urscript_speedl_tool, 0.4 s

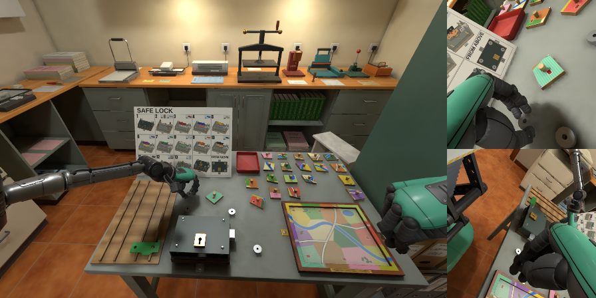R 289 315 155, 0 100 0, -100 0 8, 0, tips 15 59 118, 22 44 122, 5 40 120, -10 42 57, -21 42 51. L -134 563 474, 0 100 0, -71 0 -70, 17, tips 16 -31 124, 24 -62 125, 7 -63 125, -10 -43 56, -22 -42 51. Base. Head 6 34. Camera 1397, 0 60 80, 100 1 0

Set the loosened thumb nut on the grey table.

speedl(in_tool([0.000, 0.000, 0.000, 0.00, 0.00, 0.00]), a=5) # right
rq_move(255) # right
set_thumb([0.000, 0.000, 0.000]) # right
set_index([0.000, 0.000, 0.000]) # right
set_middle([0.000, 0.000, 0.000]) # right
set_ring([0.000, 0.000, 0.000]) # right
set_little([0.000, 0.000, 0.000]) # right
speedl(in_tool([0.000, 0.000, 0.033, 0.00, 0.00, 0.01]), a=5) # left
rq_move(250) # left
set_thumb([0.000, 0.000, 0.000]) # left
set_index([0.000, 0.000, 0.000]) # left
set_middle([0.000, 0.000, 0.000]) # left
set_ring([0.000, 0.000, 0.000]) # left
set_little([0.000, 0.000, 0.000]) # left
set_base([0.000, 0.000, 0.000])
set_head([0.00, 0.00])
